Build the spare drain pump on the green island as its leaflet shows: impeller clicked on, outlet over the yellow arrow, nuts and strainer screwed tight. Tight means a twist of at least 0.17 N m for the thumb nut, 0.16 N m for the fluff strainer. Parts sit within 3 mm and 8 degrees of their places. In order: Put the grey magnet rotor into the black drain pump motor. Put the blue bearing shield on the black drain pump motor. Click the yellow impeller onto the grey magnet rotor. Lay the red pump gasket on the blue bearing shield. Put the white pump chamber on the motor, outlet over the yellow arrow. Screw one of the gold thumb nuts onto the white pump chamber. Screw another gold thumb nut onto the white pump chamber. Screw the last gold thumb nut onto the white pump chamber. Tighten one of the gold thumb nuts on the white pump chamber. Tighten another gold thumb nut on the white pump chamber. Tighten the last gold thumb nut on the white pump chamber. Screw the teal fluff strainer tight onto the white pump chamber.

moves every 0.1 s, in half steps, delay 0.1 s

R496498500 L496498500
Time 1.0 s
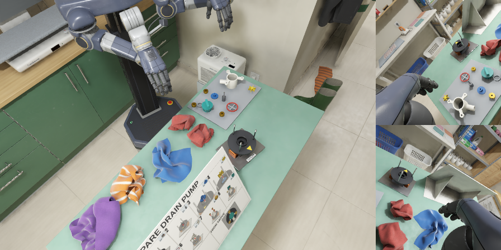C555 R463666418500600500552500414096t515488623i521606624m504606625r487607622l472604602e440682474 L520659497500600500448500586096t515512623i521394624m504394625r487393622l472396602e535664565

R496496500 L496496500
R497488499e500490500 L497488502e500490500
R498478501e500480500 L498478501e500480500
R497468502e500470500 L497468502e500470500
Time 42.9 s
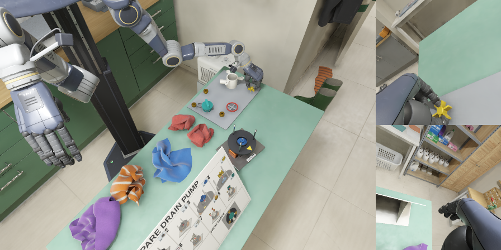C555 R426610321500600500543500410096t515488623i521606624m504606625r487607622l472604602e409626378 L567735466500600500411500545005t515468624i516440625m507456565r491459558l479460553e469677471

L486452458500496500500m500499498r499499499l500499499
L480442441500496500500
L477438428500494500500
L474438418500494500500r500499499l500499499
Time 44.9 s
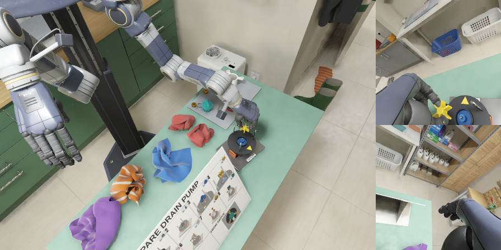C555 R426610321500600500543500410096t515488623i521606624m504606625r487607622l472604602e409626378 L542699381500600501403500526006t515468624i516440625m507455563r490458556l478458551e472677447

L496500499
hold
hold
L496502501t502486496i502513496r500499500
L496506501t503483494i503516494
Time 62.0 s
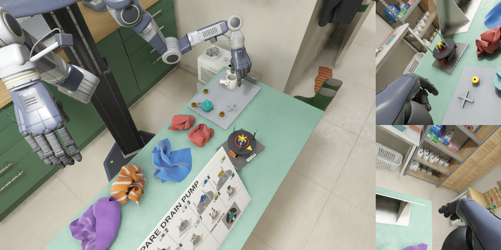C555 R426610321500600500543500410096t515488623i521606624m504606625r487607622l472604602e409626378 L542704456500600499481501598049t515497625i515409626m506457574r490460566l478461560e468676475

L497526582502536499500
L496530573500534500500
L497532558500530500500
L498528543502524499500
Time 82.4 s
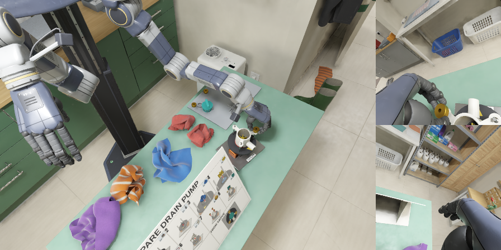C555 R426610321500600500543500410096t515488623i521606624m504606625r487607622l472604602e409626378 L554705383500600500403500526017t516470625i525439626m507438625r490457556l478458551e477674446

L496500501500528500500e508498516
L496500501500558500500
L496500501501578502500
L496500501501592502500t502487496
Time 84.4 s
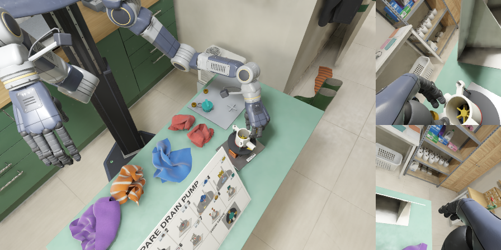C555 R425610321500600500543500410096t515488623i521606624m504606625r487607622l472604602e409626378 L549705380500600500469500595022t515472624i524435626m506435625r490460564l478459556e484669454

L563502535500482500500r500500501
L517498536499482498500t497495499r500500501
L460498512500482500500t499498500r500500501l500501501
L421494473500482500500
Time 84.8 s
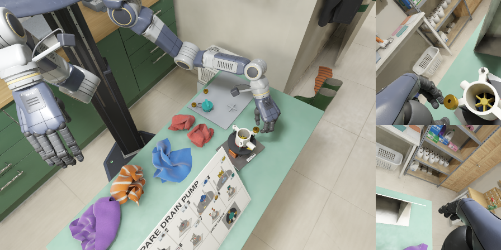C555 R427610321499600500544500410096t515488623i521606624m504606625r487607622l472604602e409626379 L558706387500600500455500589021t515472624i523435625m506435626r490460565l478460558e487667454

L431496454500484500500i501503500
L473498459500484500500i501506499l501501501
L528498495500484500500i500501500m500504499
L566500538501484502500e533476503
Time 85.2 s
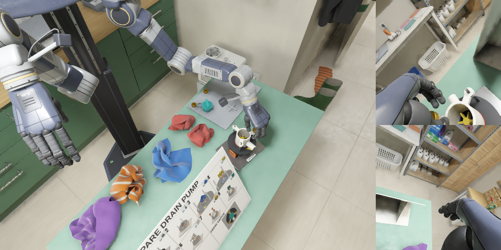C555 R425610321500600500543500410096t515488623i521606624m504606625r487607622l472604602e409626378 L550705378501600500443500582021t515471625i524435625m506435626r490460566l479461559e480672452

L551500554500482500500
L511498545499482498500
L462500501500482500500m500499500
L430496452500482500500
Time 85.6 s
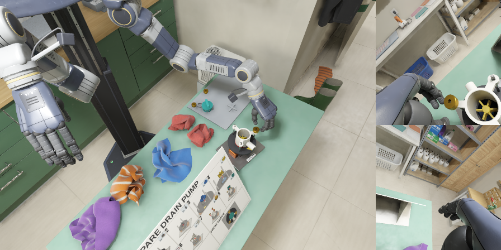C555 R427610321499600500543500410096t515488623i521606624m504606625r487607622l472604602e409626378 L557706388500600500432500573021t515472625i523435625m506436626r490460566l479461559e482671455

L444496437500484500500
L484500455500484500500i500506499m500503499
L529498505502482499500i500501500
L554498557500482500500
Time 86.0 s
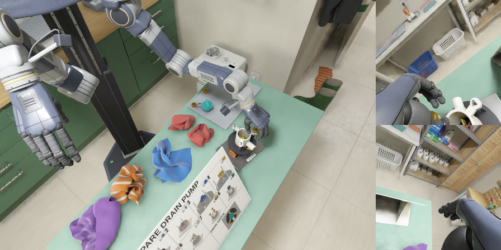C555 R425610320500600500543500410096t515488623i521606624m504606625r487607622l472604602e409626378 L551705378500600500423500563021t515471625i523435625m506435626r490460566l479461559e479674450

L534500567498482501500
L499498547499482498500
L463500490500484500500
L446498436502484499500e495500474
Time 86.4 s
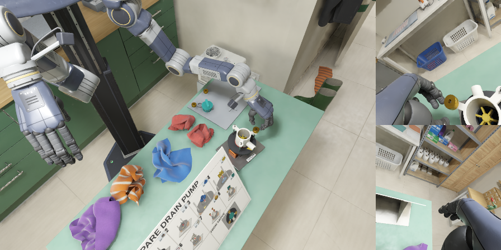C555 R427610322500600500543500410096t515488623i521606624m504606625r487607622l472604602e409626378 L556705388500600500414500552021t515472625i523435625m506435625r490460566l479461559e478674453

L464498426502484499500
L498498452500484500500i500506499
L524498513500482500500i500501500
L535498570500482500500
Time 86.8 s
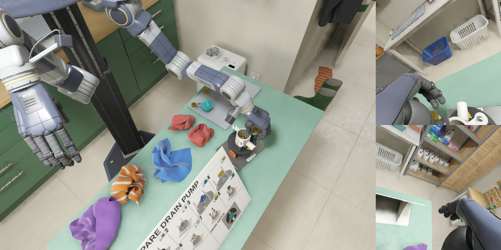C555 R426610320500600500543500410096t515488623i521606624m504606625r487607622l472604602e409626378 L553705377500600500408500540021t515471625i524435625m506435625r490460566l479461559e479673447

L516498558498482501500
L491496505499482498500
L478498474500488500500
hold
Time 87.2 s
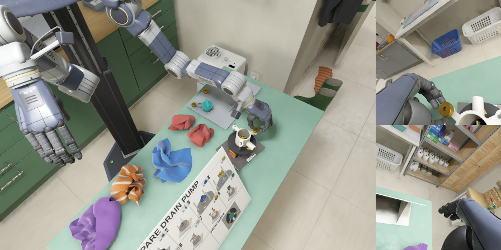C555 R426610322500600500543500410096t515488623i521606624m504606625r487607622l472604602e409626379 L555705384500600500404500527022t515472625i524435626m506435625r490460566l479461559e477674448

L494498494
hold
hold
hold
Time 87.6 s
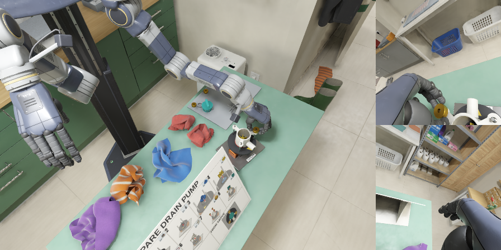C555 R426610321500600500543500410096t515488623i521606624m504606625r487607622l472604602e409626378 L554705382500600500403500526022t514472625i524435626m506435625r490460566l479461559e477674447

hold
hold
L496498501
hold
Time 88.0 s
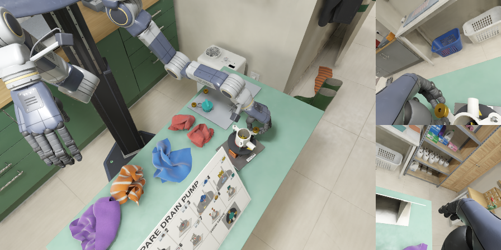C555 R426610321500600500543500410096t515488623i521606624m504606625r487607622l472604602e409626378 L554706383500600500403500526022t515472625i524435626m506435625r490460566l479461559e477674447

hold
L499498503
L498498494
L499498473
L503498472
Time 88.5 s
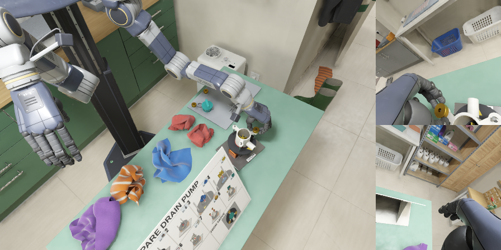C555 R426610321500600500543500410096t515488623i521606624m504606625r487607622l472604602e409626378 L554706382500600500403500526022t515472625i524435626m506435625r490460566l479461559e477674447

L513498525t501498499
L514498571
L496496563
L474496517t497496499e488510513
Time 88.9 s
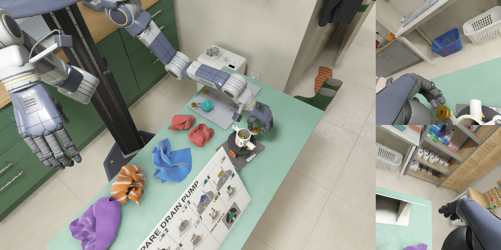C555 R426610320500600500543500410096t515488623i521606624m504606625r487607622l472604602e409626378 L556706385500600500404500526025t517475625i524435626m506435625r490460566l479461559e477674448

L466500457t499499500
L475500422
L494500434i501506499
L513500483i500503499
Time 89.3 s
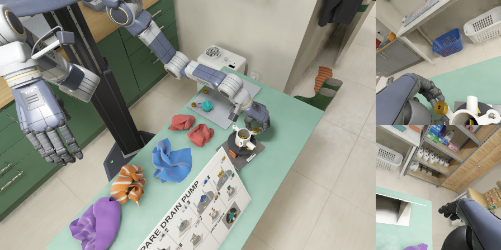C555 R427610322500600500544500410096t515488623i521606624m504606625r487607622l472604602e409626378 L552705381500600500403500525024t515471624i524433626m506431626r490460566l479461559e477674446

L525496548
L520496582
L497498565i500499500
L476498515
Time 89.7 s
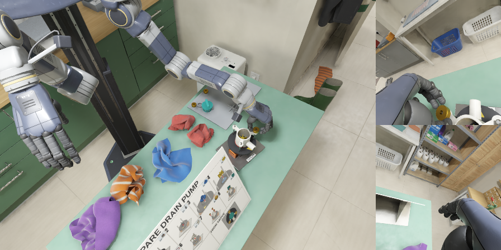C555 R425610320500600500543500410096t515488623i521606624m504606625r487607622l472604602e409626378 L556706386500600500404500526024t517474625i524436625m506435625r490460566l479461559e477674448

L466500452
L474500420
L493500432i501505499
L513500483i500503500e525482491
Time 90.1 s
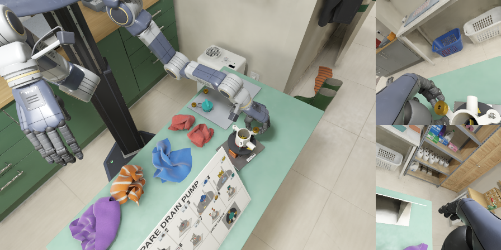C555 R427610322500600500544500410096t515488623i521606624m504606625r487607622l472604602e409626378 L553705381500600500403500525024t515471624i524433626m506432626r490460566l479461559e477674446

L525496548i500501500
L520496582
L497498565
L476498515
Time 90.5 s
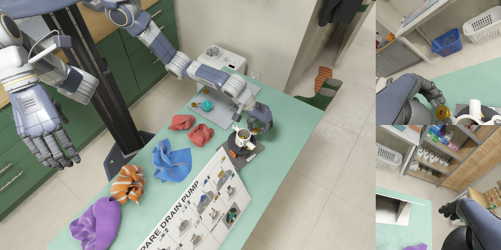C555 R426610321500600500543500410096t515488623i521606624m504606625r487607622l472604602e409626379 L556705388500600500403500526022t516473625i524436625m506435625r490460566l479461559e476675450

L466500452
L474500418
L493500431
L513500483
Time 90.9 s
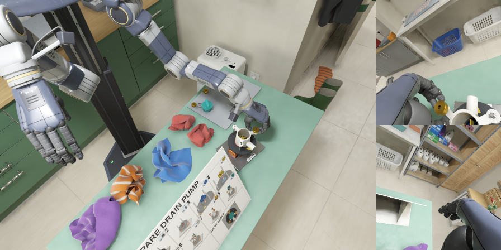C555 R427610322500600500544500410096t515488623i521606624m504606625r487607622l472604602e409626378 L552706381500600500403500525024t515471624i524433626m506431626r490460566l479461559e477674446

L526496550
L521496584
L497498565
L475498513
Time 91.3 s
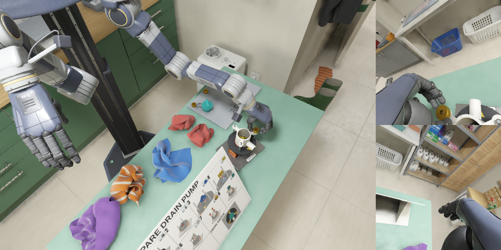C555 R425610320500600500543500410096t515488623i521606624m504606625r487607622l472604602e409626378 L556706386500600500403500526024t517474625i524435625m506435625r490460566l479461559e477674448

L466500451e507494483
L476500417
L493500432
L513498483
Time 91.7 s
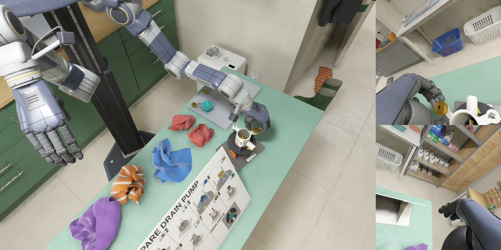C555 R427610322500600500544500410096t515488623i521606624m504606625r487607622l472604602e409626378 L553706381500600500403500525024t515471624i524433626m506432626r490460566l479461559e478674447

L525496548
L518496583
L498498566
L477500514
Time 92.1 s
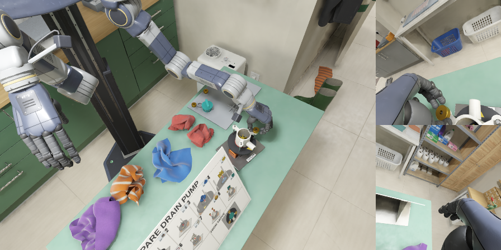C555 R425610320500600500543500410096t515488623i521606624m504606625r487607622l472604602e409626378 L556706386500600500404500526024t517474625i524435625m506435625r490460566l479461559e477674449

L468500450
L474498418
L492500433
L513500483
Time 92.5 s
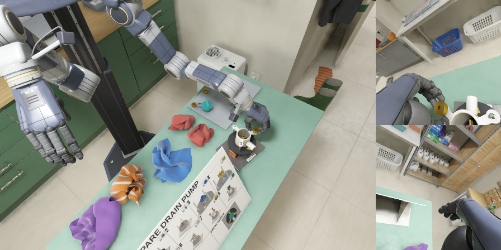C555 R427610321500600500544500410096t515488623i521606624m504606625r487607622l472604602e409626378 L552706379500600500403500526023t515471624i524434626m506433626r490460566l479461559e478673444

L525496548e508498523
L521496578
L502498535
L484500484
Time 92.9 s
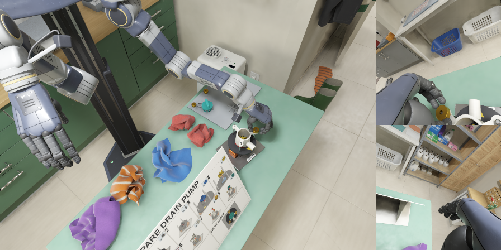C555 R425610320500600500543500410096t515488623i521606624m504606625r487607622l472604602e409626378 L556706385500600500404500526024t517475625i524435625m506435625r490460566l479461559e478674449

L483500474
hold
hold
Lt501499500
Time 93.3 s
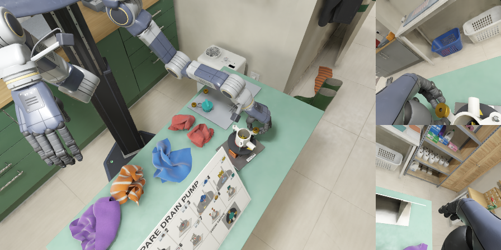C555 R426610321500600500543500410096t515488623i521606624m504606625r487607622l472604602e409626378 L554706383500600500403500526022t514472624i524435625m506435625r490460566l479461559e478674448

hold
L499498503
L499498485t501499500
L499498462
